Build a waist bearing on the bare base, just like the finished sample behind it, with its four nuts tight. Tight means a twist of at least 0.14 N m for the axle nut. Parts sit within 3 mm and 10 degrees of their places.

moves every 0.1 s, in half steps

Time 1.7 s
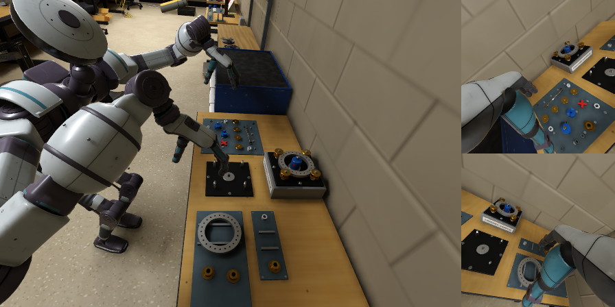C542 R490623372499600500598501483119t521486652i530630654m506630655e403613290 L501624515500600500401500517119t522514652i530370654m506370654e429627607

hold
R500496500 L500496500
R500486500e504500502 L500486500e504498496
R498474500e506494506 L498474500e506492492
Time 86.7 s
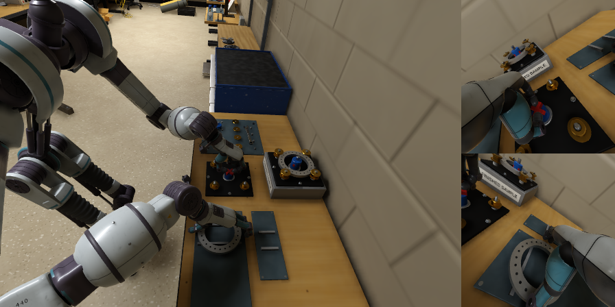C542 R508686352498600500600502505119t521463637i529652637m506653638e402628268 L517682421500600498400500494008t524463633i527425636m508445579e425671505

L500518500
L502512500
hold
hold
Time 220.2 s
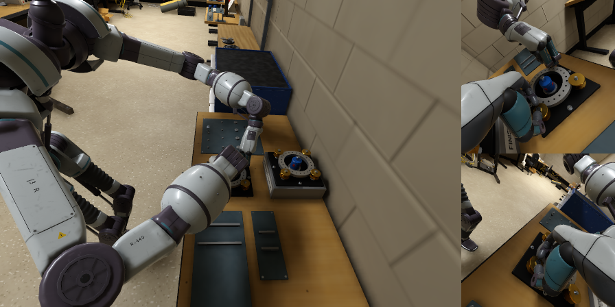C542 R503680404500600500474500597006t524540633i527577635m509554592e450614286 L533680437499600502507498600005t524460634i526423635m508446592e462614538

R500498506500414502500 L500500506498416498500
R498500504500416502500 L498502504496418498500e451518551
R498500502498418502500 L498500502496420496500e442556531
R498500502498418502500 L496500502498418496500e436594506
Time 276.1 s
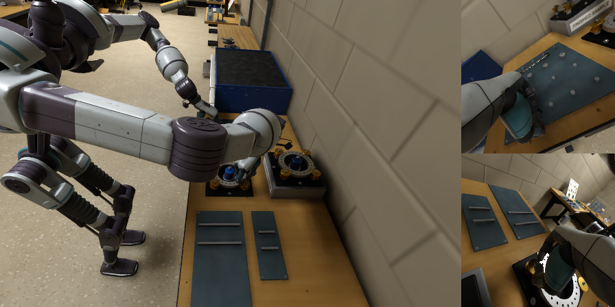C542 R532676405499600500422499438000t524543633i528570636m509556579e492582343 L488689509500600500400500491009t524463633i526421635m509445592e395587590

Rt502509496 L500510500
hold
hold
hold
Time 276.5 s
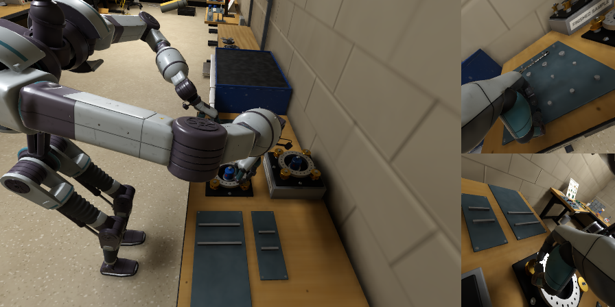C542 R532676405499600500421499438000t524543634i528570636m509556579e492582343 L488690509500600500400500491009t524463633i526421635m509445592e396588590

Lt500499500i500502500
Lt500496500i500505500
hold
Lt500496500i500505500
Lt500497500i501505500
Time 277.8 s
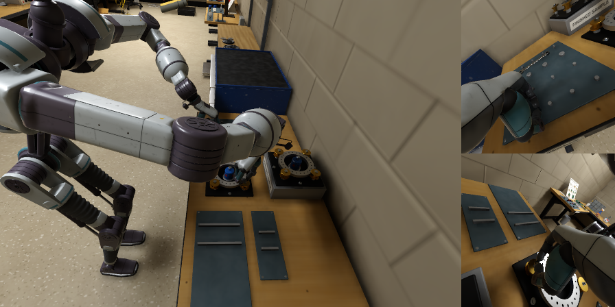C542 R531677405499600500422499438000t524543634i528570636m509556579e492582343 L488689509500600500400500491000t524457633i527430635m509446589e395588590

L504462470500496500500i501505498m500500497
L510454438500492500500t501494498m500500497
L516456405502490502500i501506497m500500497
L521462383502488502500t501493497i501507496m500500497e613540455
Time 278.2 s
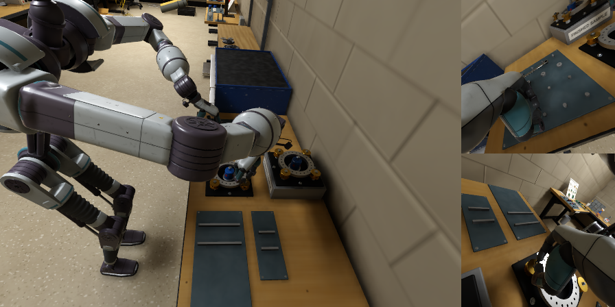C542 R531676405499600500422499438000t524543634i528570636m509556579e492582343 L489681498500600500401500486000t524457633i528430636m509445585e403590588

L522468373502486500500e630546440
L522470371502484500500t501492497i501508496m500499497e637548426
L520476371502486500500e635552414
L522476371500486500500t501491496i501509495m500499497e630548402
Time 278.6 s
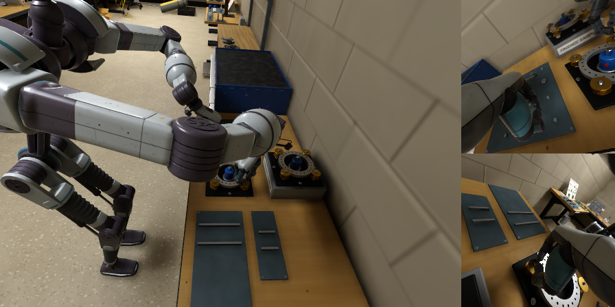C542 R531677405499600500422499438000t524543634i528570636m509556579e492582343 L494675472500600500403500476000t524457634i527430636m509445581e430600574

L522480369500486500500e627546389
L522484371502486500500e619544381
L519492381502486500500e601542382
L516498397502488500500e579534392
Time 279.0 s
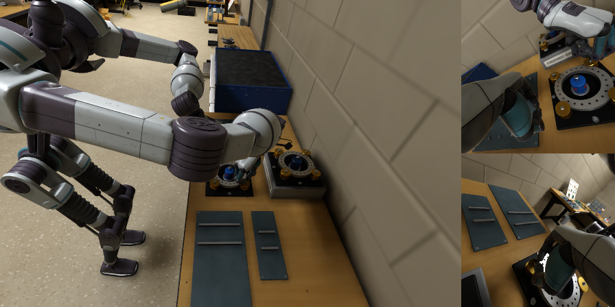C542 R532676405499600500422499438000t524543634i528570636m509556579e492582343 L499671447500600500406500466000t524457634i527430636m509444579e453609551

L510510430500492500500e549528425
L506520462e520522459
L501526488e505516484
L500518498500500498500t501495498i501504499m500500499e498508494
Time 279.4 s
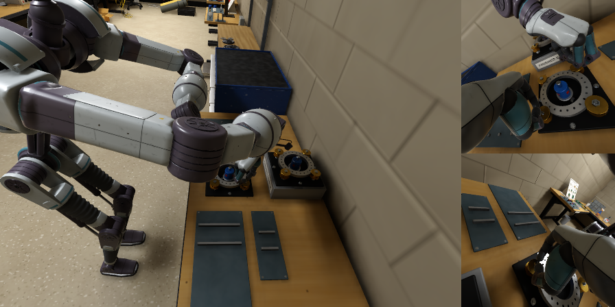C542 R532676405499600500422499438000t524543634i528570636m509556579e492582343 L500675436500600500407500463000t525451631i528436633m509444579e460613540

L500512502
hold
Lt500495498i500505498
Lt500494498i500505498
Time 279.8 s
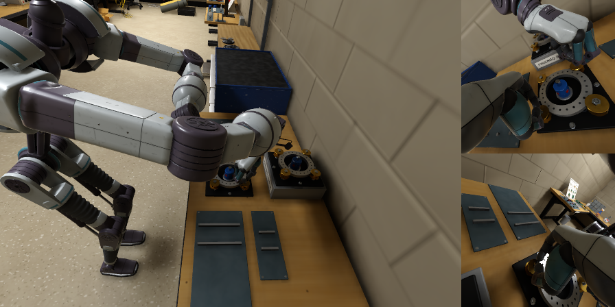C542 R531677405499600500421499438000t524543634i528570636m509556579e492582343 L500676436500600501407500462000t525451632i528436633m509444579e460614540

Lt500495499i500504499m500499499
Lt500500501i500500501m500499497
Lt500501500i500499501m500500501
L500494500t500502499i500498500m500501503
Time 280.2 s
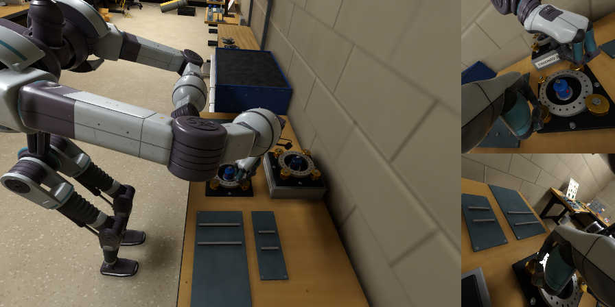C542 R531676405499600500422499438000t524543634i528570636m509556579e492582343 L500676437500600501407500462000t524452633i528435635m509444578e460614540

L502484504t500505500i499494501m500502508
L511474519500502500500t500509501i498488501m500502510
L529474548500504500500t500510501i498487501m500500507
L547480579500506500500i499491500m499499508e464456570
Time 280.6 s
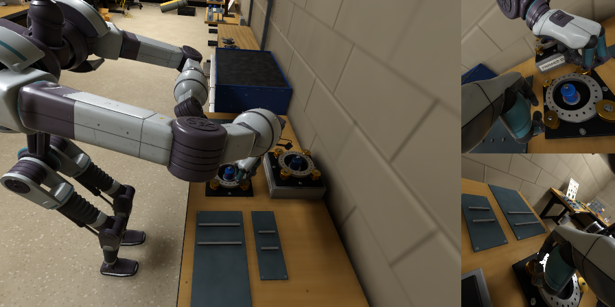C542 R532676405499600500421499438000t524543634i528570636m509556579e492582343 L504672443500600501407501464007t524461633i526423636m509446588e458611544

L558490602500508500500t500503500m499500506e449450583
L565496612498508500500e439454585
L567498614498508500500e435460578
L567502614498508500500e436464570
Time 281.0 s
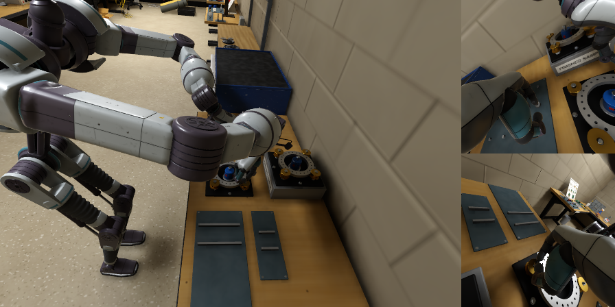C542 R531677405499600500422499438000t524543634i528570636m509556579e492582343 L517671466500600501405500470009t524463633i526420636m508446593e447602561

L567504614500510500500e440466561
L567508616500510500500e445470551
L569512616498508498500e449476543
L569514614498508498500e456480535
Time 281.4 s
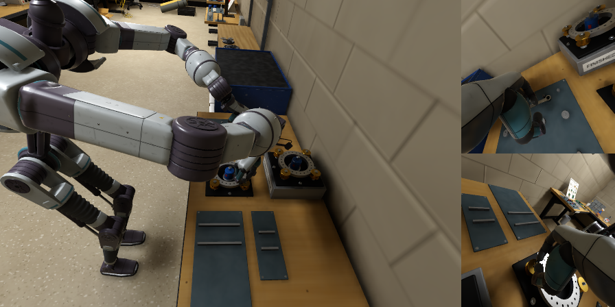C542 R531676405499600500422499438000t524543634i528570636m509556579e492582343 L531673489499600501403500476009t524463633i526420636m508446593e436595571

L565518612498508498500e464484528
L558522600498508498500
L547530579500506498500
L531532550500504498500
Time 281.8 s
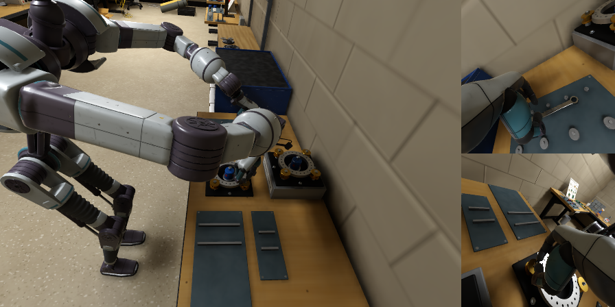C542 R531676405499600500421499438000t524543634i528570636m509556579e492582343 L542678508499600501402500481009t524463633i526420636m508446593e430593575

L515530523
L504522506
hold
hold
